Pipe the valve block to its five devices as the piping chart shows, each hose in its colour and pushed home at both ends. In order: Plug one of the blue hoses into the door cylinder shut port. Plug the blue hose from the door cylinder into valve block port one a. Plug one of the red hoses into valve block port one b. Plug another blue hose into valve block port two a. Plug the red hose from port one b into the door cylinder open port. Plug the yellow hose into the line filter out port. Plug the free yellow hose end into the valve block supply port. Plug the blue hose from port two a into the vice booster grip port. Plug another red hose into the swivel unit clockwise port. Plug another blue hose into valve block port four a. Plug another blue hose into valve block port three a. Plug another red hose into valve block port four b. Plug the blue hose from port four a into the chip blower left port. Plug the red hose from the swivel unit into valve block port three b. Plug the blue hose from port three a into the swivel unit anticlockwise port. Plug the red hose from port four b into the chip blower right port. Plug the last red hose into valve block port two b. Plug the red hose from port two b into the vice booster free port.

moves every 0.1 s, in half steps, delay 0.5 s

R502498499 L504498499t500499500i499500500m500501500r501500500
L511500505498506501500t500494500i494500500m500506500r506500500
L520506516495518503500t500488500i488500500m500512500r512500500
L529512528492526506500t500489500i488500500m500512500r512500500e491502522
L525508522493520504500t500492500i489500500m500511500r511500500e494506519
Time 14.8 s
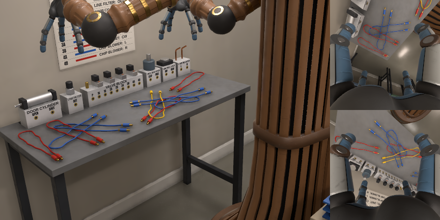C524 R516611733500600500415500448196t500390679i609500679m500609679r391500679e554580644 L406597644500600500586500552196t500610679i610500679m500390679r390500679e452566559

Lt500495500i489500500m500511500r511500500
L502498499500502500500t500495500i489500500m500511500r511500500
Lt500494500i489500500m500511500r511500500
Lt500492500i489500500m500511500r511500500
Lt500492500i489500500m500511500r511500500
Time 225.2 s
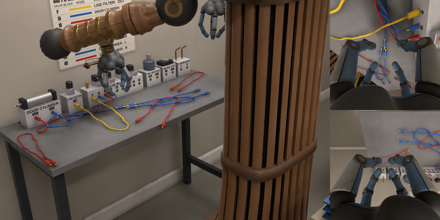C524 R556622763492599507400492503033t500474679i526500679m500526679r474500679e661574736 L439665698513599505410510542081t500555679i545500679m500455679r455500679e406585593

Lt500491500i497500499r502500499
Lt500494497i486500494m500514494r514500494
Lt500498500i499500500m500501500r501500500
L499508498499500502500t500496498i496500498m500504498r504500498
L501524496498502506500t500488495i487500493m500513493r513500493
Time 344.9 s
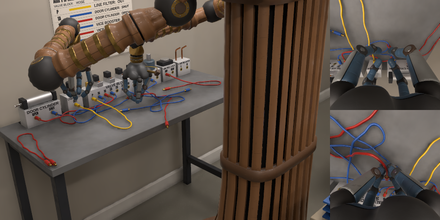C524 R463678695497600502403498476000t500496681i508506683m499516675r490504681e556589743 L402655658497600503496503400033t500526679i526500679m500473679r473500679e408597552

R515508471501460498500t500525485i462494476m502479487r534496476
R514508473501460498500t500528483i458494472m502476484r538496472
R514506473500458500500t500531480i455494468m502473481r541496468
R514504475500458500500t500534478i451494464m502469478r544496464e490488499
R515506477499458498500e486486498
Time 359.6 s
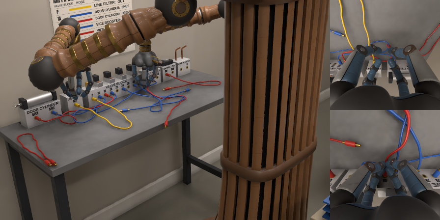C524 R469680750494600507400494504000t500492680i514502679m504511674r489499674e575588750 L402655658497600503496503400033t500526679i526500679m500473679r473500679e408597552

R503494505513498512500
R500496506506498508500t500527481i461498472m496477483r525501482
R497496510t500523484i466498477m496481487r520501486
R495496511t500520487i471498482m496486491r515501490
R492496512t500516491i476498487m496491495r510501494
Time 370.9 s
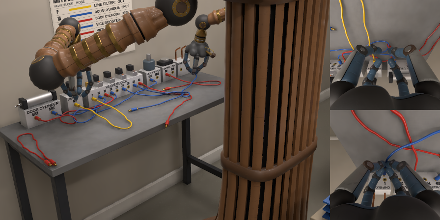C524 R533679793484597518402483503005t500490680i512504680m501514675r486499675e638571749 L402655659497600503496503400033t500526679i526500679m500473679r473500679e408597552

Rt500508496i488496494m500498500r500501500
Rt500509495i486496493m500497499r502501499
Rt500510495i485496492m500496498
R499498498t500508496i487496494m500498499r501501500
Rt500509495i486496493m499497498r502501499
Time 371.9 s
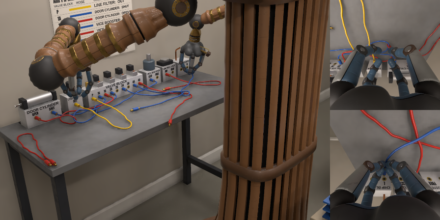C524 R529680797487598514401486503005t500490680i512504680m501514676r486499675e629571752 L402655659497600503496503400033t500526679i526500679m500473679r473500679e408597552

Rt500510495i484496492m499496498r503501499
Rt500508496i488496494m499499500r499501500
hold
Rr500501500
Rt500509495i486496493m500497499r502501500
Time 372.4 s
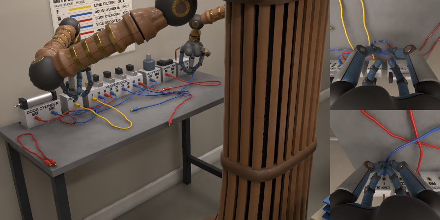C524 R528680797487598514401486503004t500490680i512504680m501514675r487499675e629571752 L402655659497600503496503400033t500526679i526500679m500473679r473500679e408597552

Rt500510495i485496492m500496498r503501499
Rt500511494i484496491m500495497r504501498
R500494500500496500500i482496490m500493496r505501497
R499488502500492500500t500512493i481495490m499492496r506501497
R499488502500492500500t500513492i480495489m499491495r507501496
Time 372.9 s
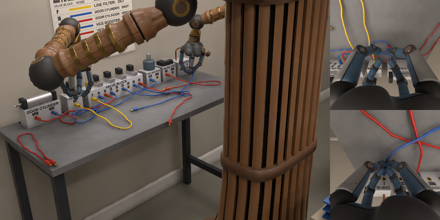C524 R528680797487598514401486503005t500490680i512504681m500514676r486499675e629571752 L402655659497600503496503400033t500526679i526500679m500473679r473500679e408597552

R499490502500494500500t500514492i479495488m499490495r508501495
R499496504t500512493i482495490m499494496r505501497
R497500503t500508495i487495493m499498499r500501500
R495504503
R494502505
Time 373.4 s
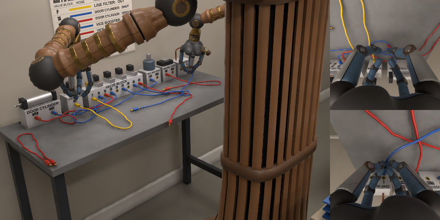C524 R528679797486598514401486499004t500490680i512505681m501514676r487499675e629570752 L402655659497600503496503400033t500526679i526500679m500473679r473500679e408597552

R494502505
R496502505t500510495i486496493r502501499
R497500503i485496492m500496498r503501499
R497496503t500511494i483496491m500494497r504501498
R497494503t500512493i482496490m500493496r506501497
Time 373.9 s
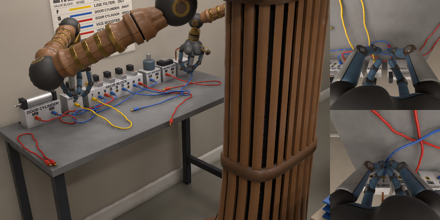C524 R527679799486598513401486497005t500490680i512504681m500514676r487499676e627571753 L402655659497600503496503400033t500526679i526500679m500473679r473500679e408597552

Rt500513493i481496489m500492496r507501496
R499496502t500513492i480495488m499491495
Rt500514492i479495488m499490495r508501495
Rt500515492i478495487m499489494r509501495
Rt500516491i476495486m499488493r511501494
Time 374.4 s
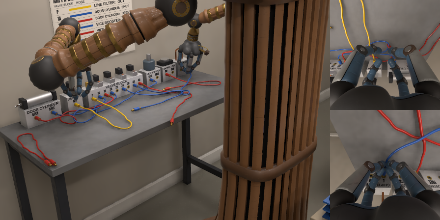C524 R526679800486598513401486497004t500490680i512504681m500514676r487499676e626571753 L402655659497600503496503400033t500526679i526500679m500473679r473500679e408597552

Rt500516490i475495485m499487492r511501493
Rt500518489i474495484m499485491r513501492
R502498501503500503500i473495483r514501492
R503500503507500506500r513501492
R503500505507500506500t500519488i472495482m499484490r514501491
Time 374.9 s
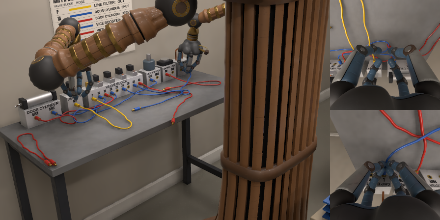C524 R526679801486598513401487497003t500491680i512505681m501513676r487499675e625571753 L402655659497600503496503400033t500526679i526500679m500473679r473500679e408597552

R498498506t500521487i469495480m499481488r516501489e496500501
R494496507t500522486i468495479m499480487r517501488
R491496508m499481488
R491496508t500517490i474495484m499486492r511502493
R491494508t500513493i480495489m499492496r506502497
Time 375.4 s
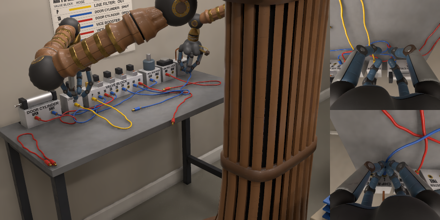C524 R526679801484597516401484497003t500491680i512505681m501513676r488499675e627572753 L402655659497600503496503400033t500526679i526500679m500473679r473500679e408597552

R491494510t500509495i486496493m498498499r500502500
R490494512i486496493r500502500
R493496510
Rt500511494i484496492m498496498r503502499
Rt500512493i483496490m498495497r504502498
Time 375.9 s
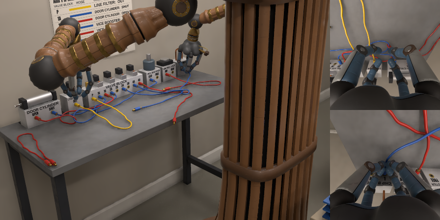C524 R525679802483597516401484497003t500490680i512504681m502513676r489498675e626572753 L402655659497600503496503400033t500526679i526500679m500473679r473500679e408597552

Rt500513493i481496490m498494497r505502497
Rt500514493i481496489m498493496r506502497
R498496499t500509494i486497491m498496497r503502498
R504496495t500494499i500496495m498505500r494502501
R504496495t500493496i515496500m498511502r488502503
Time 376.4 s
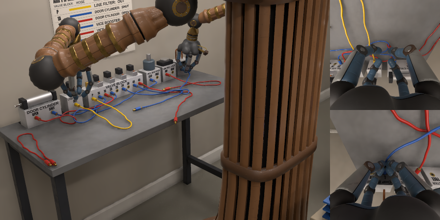C524 R524679803483597516401484497004t500489681i512503682m502513676r487498676e625572753 L402655658497600503496503400033t500526679i526500679m500473679r473500679e408597552

R504494495t500485500i514496499m499512503r487501503
R507482492498500499500t500487499i513496499m499511503r488502503
R515464486495500494500t500492500m500505501r495501501
R520454475488496486500t500498500i502500500m500501501e482460511
R520456462480492477500i499501500r501500500
R502464451481478480500t500501500m500499500
R481476440489462486500i499500500
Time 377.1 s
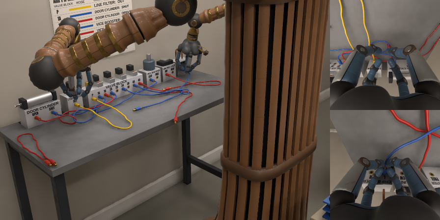C524 R524679803483597516401483496022t500481678i522501680m500522678r478500678e626572753 L402655659497600503496503400033t500526679i526500679m500473679r473500679e408597552

R467484438495454494500e466486509
R458488439498452499500
R456492445501450502500
R457494447501450504500
R455494447501452504500e472504504
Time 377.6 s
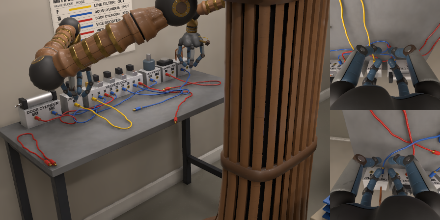C524 R528669795495600504401495489034t500473679i527500679m500527679r473500679e624563755 L402655659497600503496503400033t500526679i526500679m500473679r473500679e408597552

R455494449501452504500e467502505
R455496449500452506500e472502504
R455498449498452506500
R459496450498452506500
R461496451498456506500
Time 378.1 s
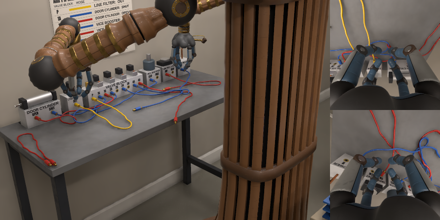C524 R517666779494600501416496446033t500474679i527500679m500526679r474500679e618561756 L402655658497600503496503400033t500526679i526500679m500473679r473500679e408597552

R465498456499462504500
R472498462499468504500e470506502
R480498471497476503500e477500501
R487498479498484501500e481504501
R493498489499490502500
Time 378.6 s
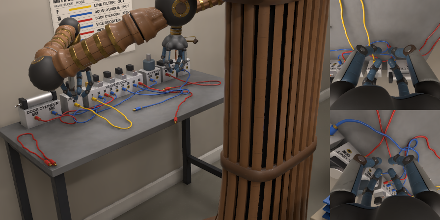C524 R504665765490599498449493414033t500474679i527500679m500526679r474500679e610561757 L402655658497600503496503400033t500526679i526500679m500473679r473500679e408597552

R497498495
hold
hold
hold
hold
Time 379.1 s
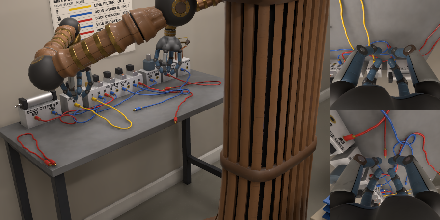C524 R497665756488599493475490404033t500474679i527500679m500526679r474500679e604562758 L402655658497600503496503400033t500526679i526500679m500473679r473500679e408597552

hold
R502498499
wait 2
R506518502503500497500
R510538503505500491500
R513556506508500488500
R516568511508500486500e457522497
R514570508507500490500e459528496
R511560505506500493500e470530495
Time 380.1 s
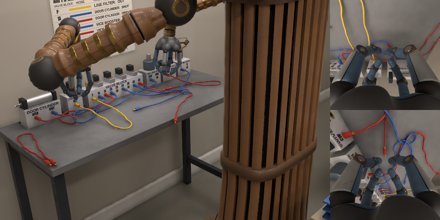C524 R496665756488599493477491403033t500474679i527500679m500526679r474500679e604563757 L402655658497600503496503400033t500526679i526500679m500473679r473500679e408597552

R508544502
R504528501502500499500
R502514499
hold
hold
